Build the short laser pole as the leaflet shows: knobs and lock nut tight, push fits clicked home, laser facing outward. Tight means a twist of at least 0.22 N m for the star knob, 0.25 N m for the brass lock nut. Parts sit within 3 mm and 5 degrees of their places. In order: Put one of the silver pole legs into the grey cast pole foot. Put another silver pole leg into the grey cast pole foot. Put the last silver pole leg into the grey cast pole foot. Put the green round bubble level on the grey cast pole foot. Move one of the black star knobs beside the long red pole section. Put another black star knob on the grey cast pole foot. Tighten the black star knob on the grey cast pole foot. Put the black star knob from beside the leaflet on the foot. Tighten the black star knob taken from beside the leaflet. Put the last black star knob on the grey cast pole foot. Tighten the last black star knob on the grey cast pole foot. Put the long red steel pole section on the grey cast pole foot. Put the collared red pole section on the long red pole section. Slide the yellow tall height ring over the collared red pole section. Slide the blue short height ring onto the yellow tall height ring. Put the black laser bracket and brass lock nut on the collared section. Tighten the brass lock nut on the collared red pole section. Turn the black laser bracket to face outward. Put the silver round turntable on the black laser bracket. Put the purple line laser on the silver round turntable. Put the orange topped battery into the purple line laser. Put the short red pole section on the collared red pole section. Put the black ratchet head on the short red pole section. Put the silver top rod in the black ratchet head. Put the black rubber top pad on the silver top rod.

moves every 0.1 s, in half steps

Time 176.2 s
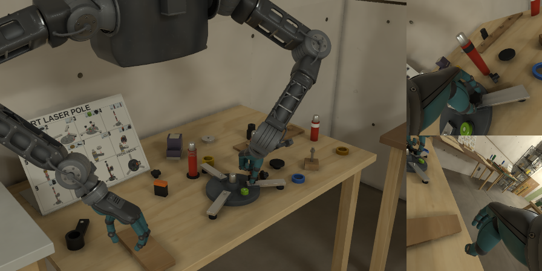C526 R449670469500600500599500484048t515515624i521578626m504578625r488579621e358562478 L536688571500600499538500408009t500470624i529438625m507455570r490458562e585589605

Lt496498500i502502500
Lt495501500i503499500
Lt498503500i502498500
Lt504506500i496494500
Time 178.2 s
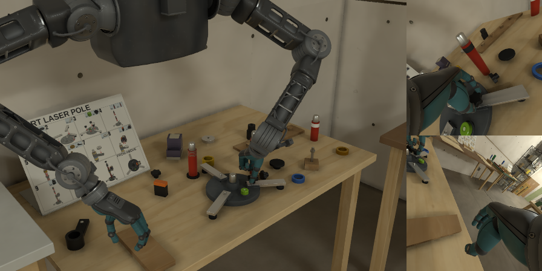C526 R449670469500600500599500484048t515515624i521578626m504578625r488579621e358562478 L536688571500600499538499408007t500469624i530439625m507455570r490458562e585589605

Lt495501500i504499500
L498502501i504498500
Lt501504500i499495500
Lt509508500i492492500
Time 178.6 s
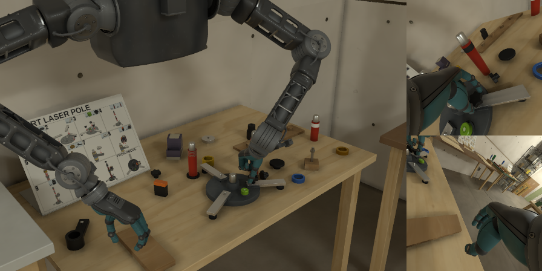C526 R449670469500600500599500484048t515515624i521578626m504578625r488579621e358562478 L536688571500600500538500408009t496470624i533437625m507455570r490458562e585589605

Lt515509500i485492500
Lt515507500i485495500
Lt510500499i490501499
Lt506491499i497509499
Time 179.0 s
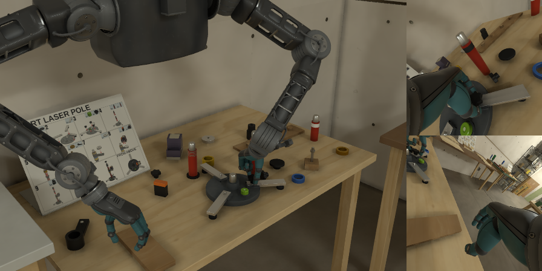C526 R449670469500600500599500484048t515515624i521578626m504578625r488579621e358562478 L536688571500600499538500408021t513479624i516430625m507455570r490458562e585589605

Lt503486498i501514498
Lt499486498i502513498
Li502512497
Lt497486497i503512496
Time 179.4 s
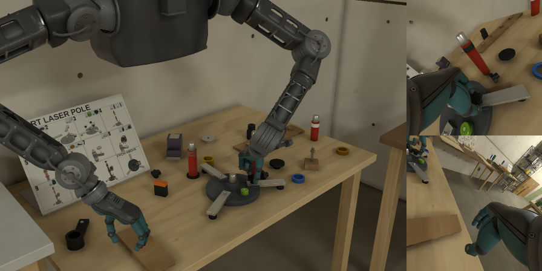C526 R449670469500600500599500484048t515515624i521578626m504578625r488579621e358562478 L536688571500600499538500408017t513476625i516434625m507455570r490458562e585589605

Lt497486497i504512496
Lt497485497i505513496
Lt497484498i505513497
Lt498483498i504514497
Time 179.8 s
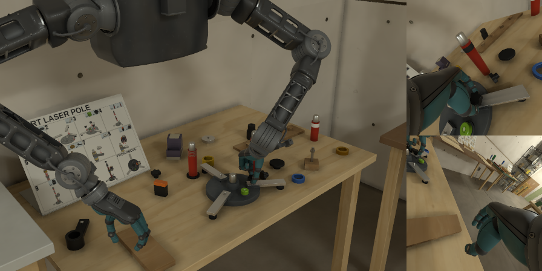C526 R449670469500600500599500484048t515515624i521578626m504578625r488579621e358562478 L536688571500600499538500408014t506474624i523435625m507455570r490458562e585589605

Lt499483499i502515497
Lt501483498
Lt497496500i503503500
Lt497500500i504500500
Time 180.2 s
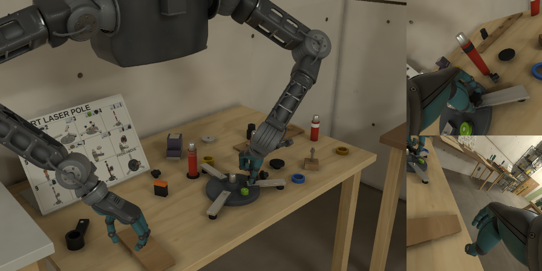C526 R449670469500600500599500484048t515515624i521578626m504578625r488579621e358562478 L536688571500600499538500408007t499469624i530439625m507455570r490458562e585589605

Lt496501500i505499500
Lt499503499i501497499
Lt505506500i494493500
Lt513509500i487491500
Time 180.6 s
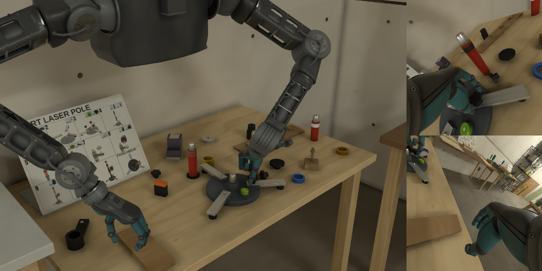C526 R449670469500600500599500484048t515515624i521578626m504578625r488579621e358562478 L536688571500600499538500408011t498472624i531436625m507455570r490458562e585589605

Lt516508500i484493500
Lt512503499i488498499
Lt507495499i495506499
Lt504487498i500512498
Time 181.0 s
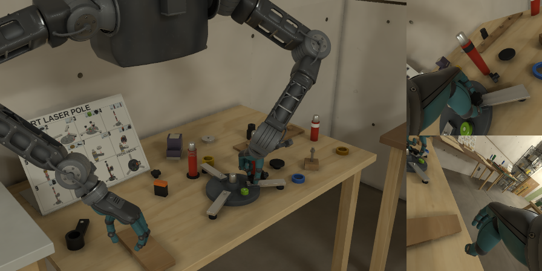C526 R449670469500600500599500484048t515515624i521578626m504578625r488579621e358562478 L536688571500600499538500408020t513479624i515431625m507455570r490458562e585589605

Lt502484498i501514498
Lt499485497i502513497
Lt498486497i503513497
Lt497485497i504513496
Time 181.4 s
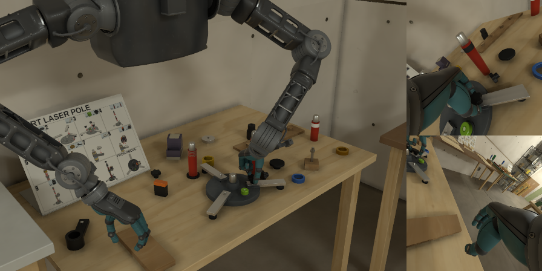C526 R449670469500600500599500484048t515515624i521578626m504578625r488579621e358562478 L536688571500600499538500408017t512477624i516433625m507455570r490458562e585589605

Lt497484497i505513496
Lt497483497i505514496
Lt498482498i504514497
Lt500482499i503515497
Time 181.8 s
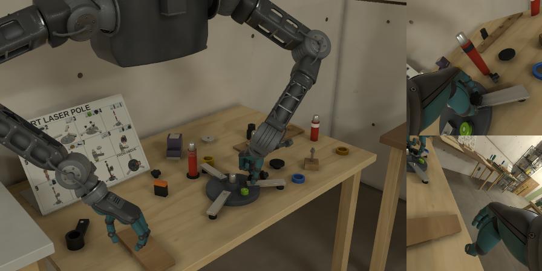C526 R449670469500600500599500484048t515515624i521578626m504578625r488579621e358562478 L536688571500600500538500408013t503473624i524436625m507455570r490458562e585589605

Lt502483499i501515497
Lt503484498i499514496
Lt498498500i503501500
Lt496501500i504498500
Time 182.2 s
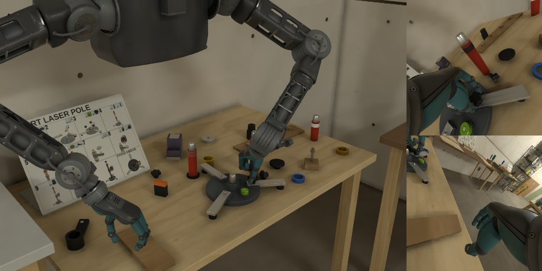C526 R449670469500600500599500484048t515515624i521578626m504578625r488579621e358562478 L536688571500600499538500408006t498468624i531440625m507455570r490458562e585589605

Lt497503500
Lt502505500i497494500
Lt511508500i490492500
Lt516509500i484492500
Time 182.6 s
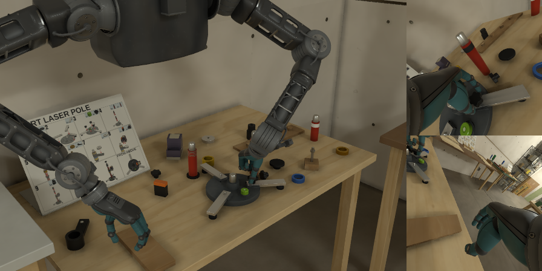C526 R449670469500600500599500484048t515515624i521578626m504578625r488579621e358562478 L536688571500600500538500408014t500473625i529433625m507455570r490458562e585589605

Lt514505499i486496499
Lt509499499i492503499
Lt505490498i498510498
Lt503485498i501513498
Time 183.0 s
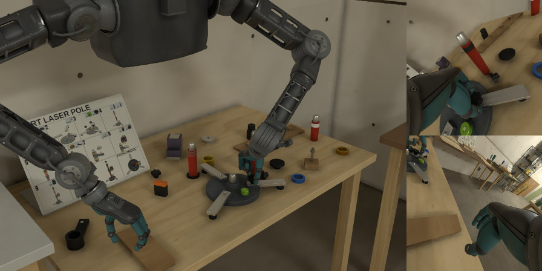C526 R449670469500600500599500484048t515515624i521578626m504578625r488579621e358562478 L536688571500600499538500408019t513478624i515432625m507455570r490458562e585589605

Lt500485497i502513497
Lt499485498
Lt498485498i503513497
Lt498484497i505514496
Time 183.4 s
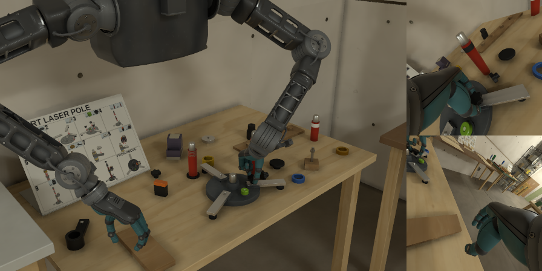C526 R449670469500600500599500484048t515515624i521578626m504578625r488579621e358562478 L536688571500600499538500408018t511477625i516433625m507455570r490458562e585589605

Lt498483497i506514496
Lt498483497i505515496
Lt499482498i503515496
Lt501485499i502515497
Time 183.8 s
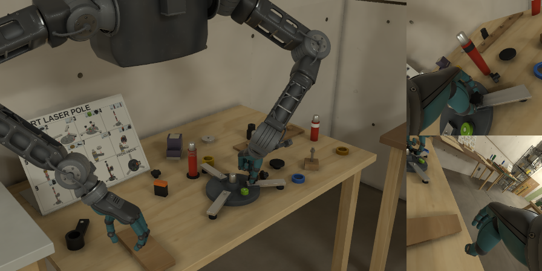C526 R448670469500600500599500484048t515515624i521578626m504578625r488579621e358562478 L536688571500600500538500408009t502470624i525436625m507455570r490458562e585589605

Lt503486499
Lt498499501i503503500
Lt497502501i503500500
Lt497503500i504499499
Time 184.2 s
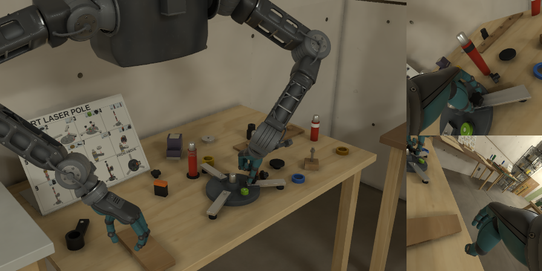C526 R449670469500600500599500484048t515515624i521578626m504578625r488579621e358562478 L536688571500600500538500408007t496469624i531438625m507455570r490458562e585589605

Lt501504500i500497499
Lt508508500i493493500
Lt515509500i487492500
Lt516507500i485494500
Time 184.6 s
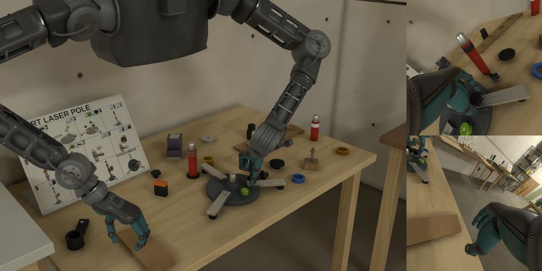C526 R449670469500600500599500484048t515515624i521578626m504578625r488579621e358562478 L536688571500600500538500408017t503475625i525432625m507455570r490458562e585589605

Lt511501500i489500500
Lt506494499i496507499
Lt503487498i500513498
Lt502485497i501514497
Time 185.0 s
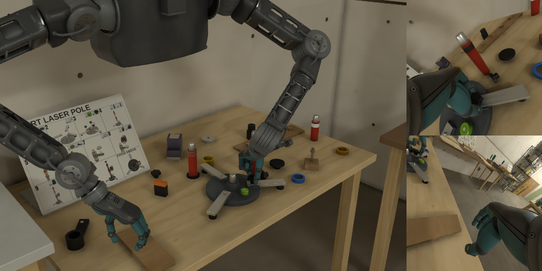C526 R449670469500600500599500484048t515515624i521578626m504578625r488579621e358562478 L536688571500600499538500408018t513477624i515432625m507455570r490458562e585589605

Lt499486497i502513497
Lt498486497
Lt497486497i505514496
Lt496485497i505514496
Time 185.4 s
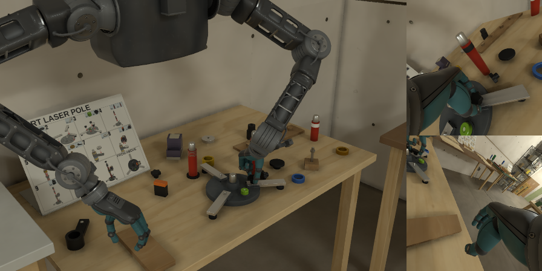C526 R449670469500600500599500484048t515515624i521578626m504578625r488579621e358562478 L536688571500600500538500408017t512476624i517432625m507455570r490458562e585589605

Lt496484497i506515496
Lt497483498i504515496
Lt498482498i502516496
Lt500482499i500516497
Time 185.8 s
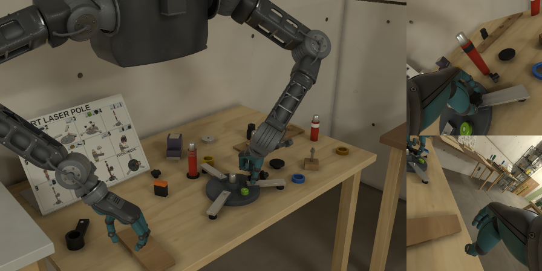C526 R449670469500600500599500484048t515515624i521578626m504578625r488579621e358562478 L536688571500600499538500408011t503472624i527436625m507455570r490458562e585589605

hold
Lt496498500i503502500
L500502500t495501499i503499499
Lt498503499i502497499
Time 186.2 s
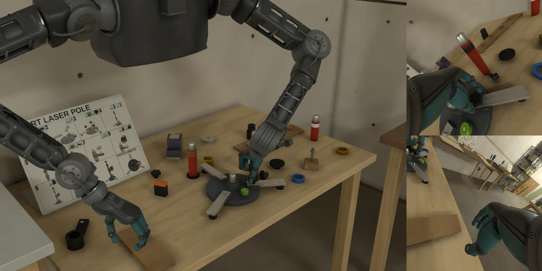C526 R449670469500600500599500484048t515515624i521578626m504578625r488579621e358562478 L536688571500600500538500408007t496469624i532439625m507455570r490458562e585589605

Lt505506500i496494500
Lt512509500i489492500
Lt516508500i484493500
Lt514504500i487497500
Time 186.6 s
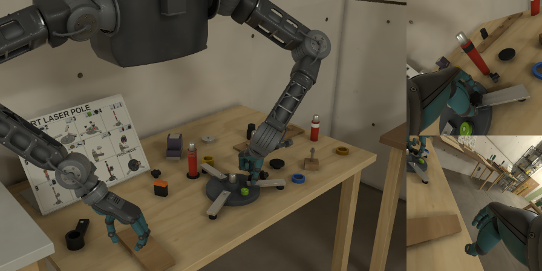C526 R449670469500600500599500484048t515515624i521578626m504578625r488579621e358562478 L536688571500600499538500408020t507478624i522430625m507455570r490458562e585589604

Lt508496499i493504499
Lt503489498i498511498
Lt502486498i501514498
Lt498487498i502512498
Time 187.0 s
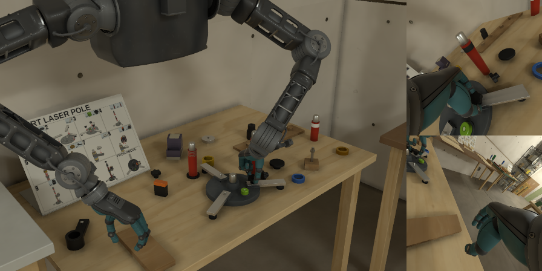C526 R449670469500600500599500484048t515515624i521578626m504578625r488579621e358562478 L536688571500600499538500408016t514475624i515433625m507455570r490458562e585589604

Li503512497
Lt497487497i504512496
Lt497486497i505513496
Lt496485497i505513496
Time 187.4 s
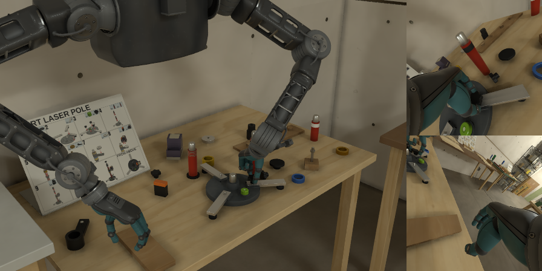C526 R449670469500600500599500484048t515515624i521578626m504578625r488579621e358562478 L536688571500600500538500408015t510475624i519434625m507455570r490458562e585589605

Lt496484498i504514497
Lt498483498i503515496
Lt499483499i501515497
Li499514496
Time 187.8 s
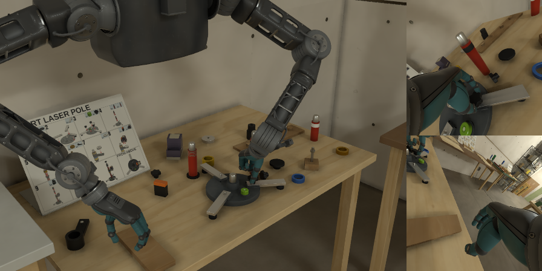C526 R449670469500600500599500484048t515515624i521578626m504578625r488579621e358562478 L536688571500600499538500408008t501470624i529438625m507455570r490458562e585589605

Lt496498500i502502500
Lt496501500i504499500
Lt496502500i503498500
Lt501504500i499495500
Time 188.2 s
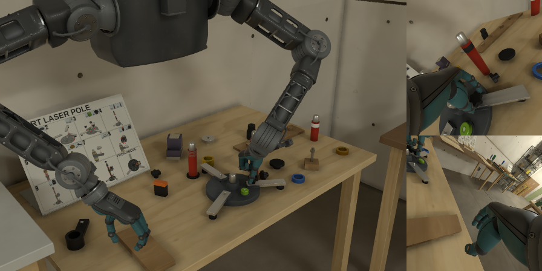C526 R449670469500600500599500484048t515515624i521578626m504578625r488579621e358562478 L536688571500600500538500408008t496470625i533438625m507455570r490458562e585589605

Lt509507500i492492500
Lt515509500i485492500
Lt515507499i485495499
Lt511500499i491501499
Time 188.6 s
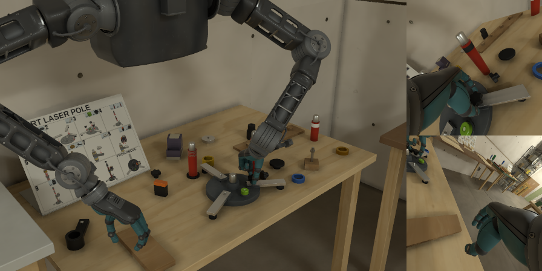C526 R449670469500600500599500484048t515515624i521578626m504578625r488579621e358562478 L536688571500600499538500408021t509479625i519429625m507455570r490458562e585589604

Lt506492499i497508499
Lt502486498i500513498
Lt499486498i502513498
Lt498487497i502512497
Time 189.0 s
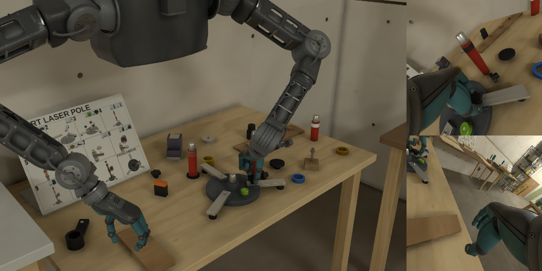C526 R449670469500600500599500484048t515515624i521578626m504578625r488579621e358562478 L536688571500600499538500408016t514475624i515433625m507455570r490458562e585589604

Lt497487497i503512497
Lt497486497i504513496
Lt496485497i505513496
Lt497484498i505514497
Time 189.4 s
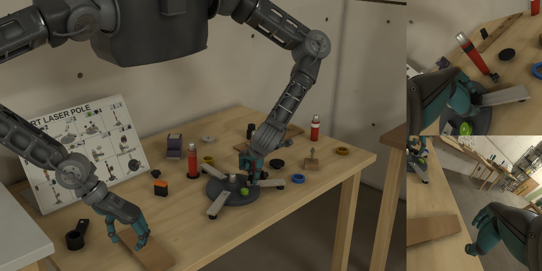C526 R449670469500600500599500484048t515515624i521578626m504578625r488579621e358562478 L536688571500600500538500408015t509475624i520434625m507455570r490458562e585589605

Lt498483498i504514497
Lt499483498i502515496
Lt500483498i500515496
Lt495496500i503504500
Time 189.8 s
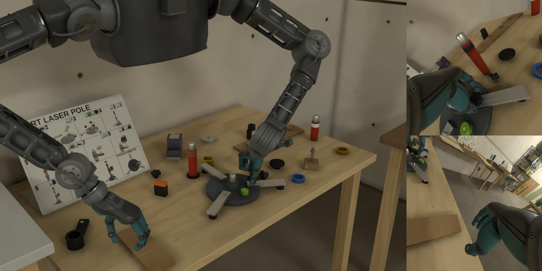C526 R449670469500600500599500484048t515515624i521578626m504578625r488579621e358562478 L536688571500600499538500408009t502470625i529438625m507455570r490458562e585589605

Lt494498500i504501500
Lt494500499i504499499
Lt498502499i501497499
Lt506506500i495493500
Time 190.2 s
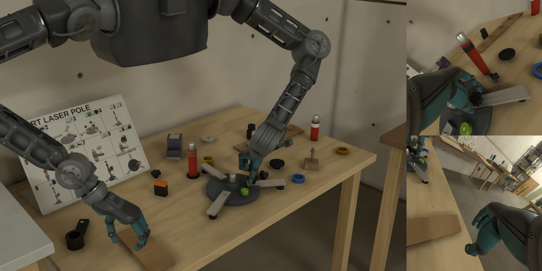C526 R449670469500600500599500484048t515515624i521578626m504578625r488579621e358562478 L536688571500600499538500408008t496470624i533438625m507455570r490458562e585589605

Lt513509500i487492500
Lt516508500i484493500
Lt512503500i488498500
Lt507495499i495505499
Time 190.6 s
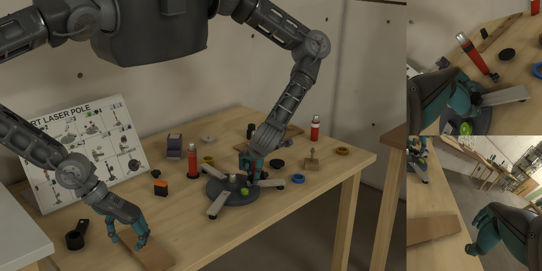C526 R449670469500600500599500484048t515515624i521578626m504578625r488579621e358562478 L536688571500600499538500408022t512479625i517429625m507455570r490458562e585589604

Lt503488498i499512498
Lt502485497i501514497
Lt499486497i502514497
Lt499486497i503513497
Lt498485497i504513497
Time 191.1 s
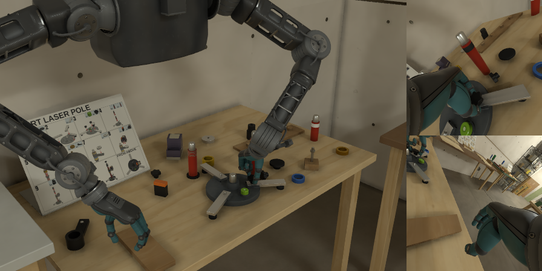C526 R449670469500600500599500484048t515515624i521578626m504578625r488579621e358562478 L536688571500600499538500408017t511476624i515433625m507455570r490458562e585589604

Lt498485498i505514497
Lt498484498i506514497
Lt498484498i506515496
Lt499484498i504516496
